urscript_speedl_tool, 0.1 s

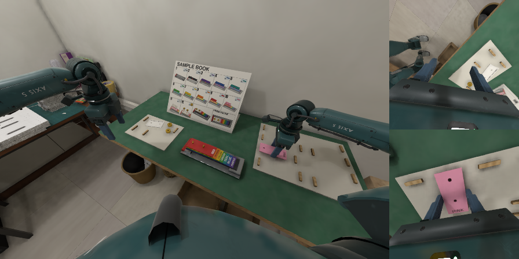R 352 458 357, 0 100 0, 44 0 90, 54. L -297 334 363, 0 100 0, -1 0 100, 80. Base. Camera 1365, 0 68 73, 100 0 0

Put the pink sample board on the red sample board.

speedl(in_tool([0.000, 0.000, -0.021, 0.00, 0.00, 0.00]), a=5) # right
rq_move(153) # right
speedl(in_tool([0.000, 0.000, 0.000, 0.00, 0.00, 0.00]), a=5) # left
rq_move(69) # left
set_base([0.000, 0.000, 0.00])
